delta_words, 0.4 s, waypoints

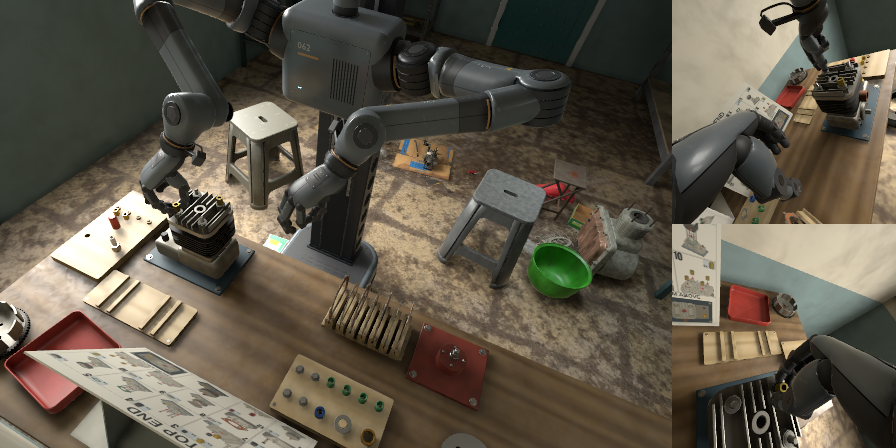R -295 632 630, 19 98 8, -92 20 -32, 16, tips 16 29 124, 25 60 124, 6 64 125, -14 42 57. L -11 589 569, 0 100 0, 87 0 50, 47, tips 17 -15 124, 26 -78 125, 6 -78 125, -13 -40 66. Base. Camera 832, 7 72 69, 100 -9 0

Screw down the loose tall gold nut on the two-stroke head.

R right 2 away 2 ccw 54 open 5t501498500i501505500m500502500r500497509 L right 0 tipaway 0 open 1t500500500i500499500m500500500r500500499 B500500500
